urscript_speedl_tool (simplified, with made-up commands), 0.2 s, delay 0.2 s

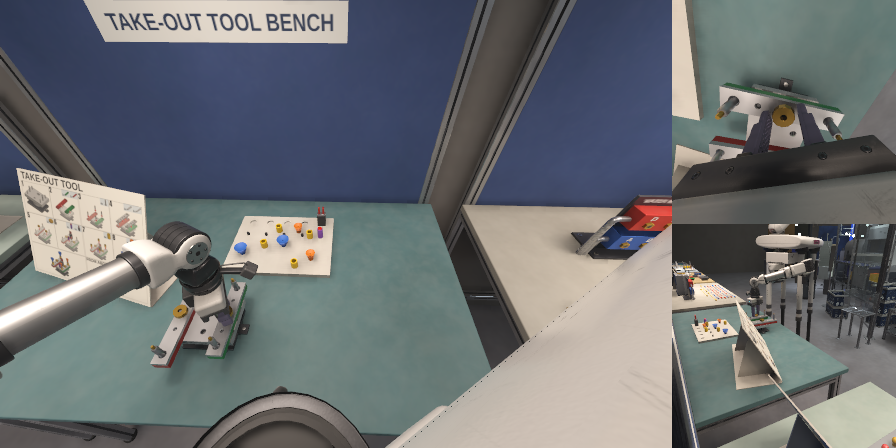R -247 533 267, 0 100 0, 42 0 -91, 36. Base. Camera 628, 0 70 72, 100 0 0

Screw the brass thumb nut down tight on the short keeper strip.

speedl(in_tool([0.000, 0.000, 0.000, 0.00, 0.00, 0.00]), a=5)
rq_move(255)
set_base([0.000, 0.000, 0.00])
